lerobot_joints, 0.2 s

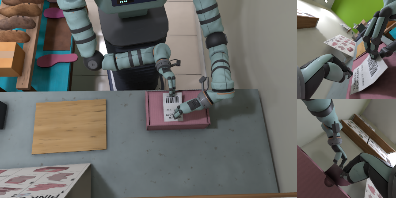R joints 45 5 -72 95 -29 -109 117, 471 77 115, 91 -4 -42, 42 -2 91, 0, tips 13 34 104, 16 41 104, 4 42 103. L joints 46 24 -11 83 105 -87 -21, 557 72 113, 11 -41 -91, -25 87 -42, 0, tips 11 -40 103, 18 -39 104, 4 -40 104. Torso joints 264. Base. Camera 771 -115 981, -32 10 -94, 20 98 4
{"right_j1.pos": 44.9, "right_j2.pos": 5.1, "right_j3.pos": -72.0, "right_j4.pos": 95.4, "right_j5.pos": -29.4, "right_j6.pos": -108.9, "right_j7.pos": 117.2, "right_grip.pos": 0, "right_thumb_x.pos": 13.0, "right_thumb_y.pos": 33.5, "right_thumb_z.pos": 103.7, "right_index_x.pos": 16.1, "right_index_y.pos": 41.3, "right_index_z.pos": 104.3, "right_middle_x.pos": 4.4, "right_middle_y.pos": 41.8, "right_middle_z.pos": 102.8, "left_j1.pos": 45.7, "left_j2.pos": 23.7, "left_j3.pos": -11.3, "left_j4.pos": 83.5, "left_j5.pos": 104.5, "left_j6.pos": -87.2, "left_j7.pos": -21.3, "left_grip.pos": 0, "left_thumb_x.pos": 11.3, "left_thumb_y.pos": -39.6, "left_thumb_z.pos": 102.7, "left_index_x.pos": 17.8, "left_index_y.pos": -38.5, "left_index_z.pos": 104.2, "left_middle_x.pos": 4.2, "left_middle_y.pos": -39.6, "left_middle_z.pos": 104.2, "t1.pos": 264.0, "forward.pos": 0.0, "left.pos": 0.0, "turn_left.pos": 0.0}

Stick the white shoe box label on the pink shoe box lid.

{"right_j1.pos": 44.9, "right_j2.pos": 5.2, "right_j3.pos": -72.0, "right_j4.pos": 95.4, "right_j5.pos": -29.3, "right_j6.pos": -108.8, "right_j7.pos": 117.2, "right_grip.pos": 0, "right_thumb_x.pos": 14.3, "right_thumb_y.pos": 48.6, "right_thumb_z.pos": 97.7, "right_index_x.pos": 16.5, "right_index_y.pos": 28.6, "right_index_z.pos": 98.1, "right_middle_x.pos": 4.3, "right_middle_y.pos": 37.7, "right_middle_z.pos": 100.2, "left_j1.pos": 44.9, "left_j2.pos": 22.7, "left_j3.pos": -11.4, "left_j4.pos": 82.7, "left_j5.pos": 103.2, "left_j6.pos": -86.0, "left_j7.pos": -23.3, "left_grip.pos": 0, "left_thumb_x.pos": 16.5, "left_thumb_y.pos": -62.2, "left_thumb_z.pos": 90.0, "left_index_x.pos": 15.8, "left_index_y.pos": -22.1, "left_index_z.pos": 95.3, "left_middle_x.pos": 4.4, "left_middle_y.pos": -32.5, "left_middle_z.pos": 99.9, "t1.pos": 264.0, "forward.pos": 0.1, "left.pos": 0.0, "turn_left.pos": 0.0}
